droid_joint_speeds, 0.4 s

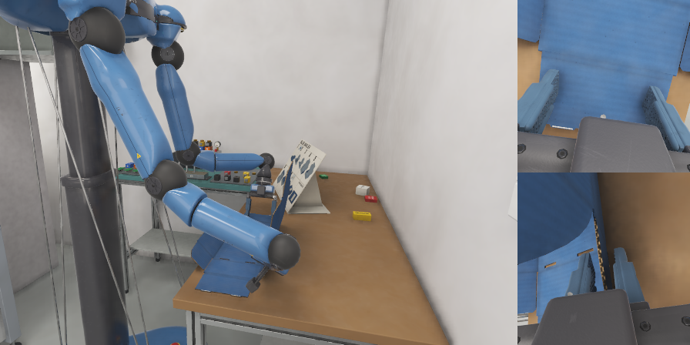R joints 14 21 52 47 -102 -88, 477 -146 40, -21 79 -58, 89 -9 -44, 24. L joints 19 4 85 23 -99 -113, 429 243 19, -4 -42 -91, -99 10 0, 94. Torso joints 809. Base. Camera 513 -944 507, -8 96 -25, 100 9 3

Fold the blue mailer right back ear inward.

[-0.02, -0.01, 0.00, 0.01, 0.02, 0.00, 1.00, 0.00, 0.00, 0.00, 0.00, 0.00, 0.00, 0.00, 0.000, 0.000, 0.000, 0.000]
